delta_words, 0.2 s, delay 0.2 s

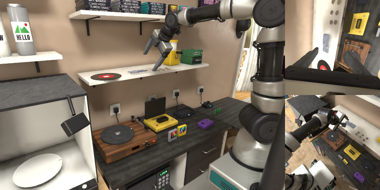R 42 144 956, -38 74 56, 41 67 -62, 110. Camera 1451, 0 34 94, 100 1 0

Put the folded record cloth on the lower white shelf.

R right 1 up 3 near 3 tipaway 0
